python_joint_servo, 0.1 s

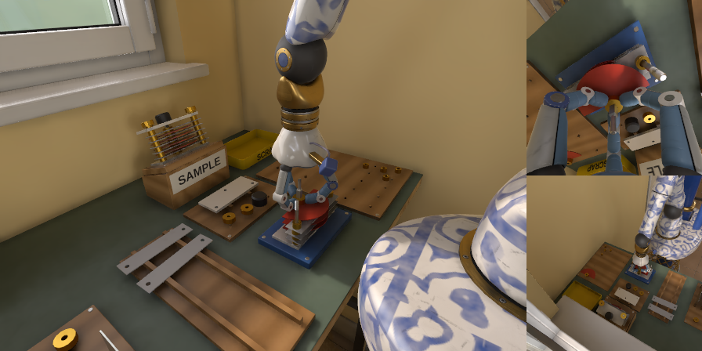R joints 3 22 -4 133 3 26 -39, 389 -39 50, 0 0 -100, 87 49 0, 19, tips 0 -18 132, 15 8 132, -15 8 132. Torso joints 505. Base. Camera 149 348 365, 56 -67 -49, -78 -62 -5
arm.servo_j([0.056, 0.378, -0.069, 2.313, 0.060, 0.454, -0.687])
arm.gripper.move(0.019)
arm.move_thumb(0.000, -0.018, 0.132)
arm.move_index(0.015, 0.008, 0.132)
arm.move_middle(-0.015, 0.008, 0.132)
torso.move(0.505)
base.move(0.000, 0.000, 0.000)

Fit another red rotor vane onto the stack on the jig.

arm.servo_j([0.056, 0.376, -0.069, 2.313, 0.060, 0.455, -0.687])
arm.gripper.move(0.021)
arm.move_thumb(0.000, -0.019, 0.132)
arm.move_index(0.016, 0.009, 0.132)
arm.move_middle(-0.016, 0.009, 0.132)
